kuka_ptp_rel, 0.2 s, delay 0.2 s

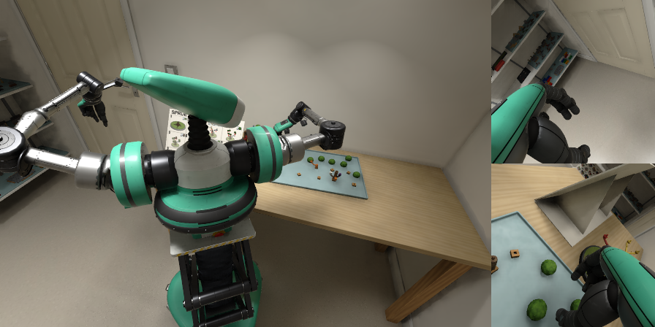R joints 109 85 -110 81 -50 78 92, 428 -463 117, 0 0 -100, 23 97 0, 29, tips 15 16 125, 15 77 125, 7 44 74, -10 40 66, -21 39 60. L joints -8 110 36 115 81 -84 67, 475 368 331, 0 0 -100, -85 -53 0, 45, tips 15 -16 124, 24 -76 125, 6 -77 125, -10 -40 66, -21 -39 59. Torso joints 242. Base. Camera -538 44 835, 74 -24 -63, -28 -96 3

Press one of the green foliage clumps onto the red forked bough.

R: PTP_REL {A1 1.31, A2 5.53, A3 -2.13, A4 7.08, A5 -7.67, A6 -9.93, A7 15.89}
R: GRIP(29.9)
L: PTP_REL {A1 0.18, A2 0.04, A3 0.13, A4 -0.09, A5 0.15, A6 -0.16, A7 -0.12}
L: GRIP(45.5)
SET_torso({t1 -1.4})
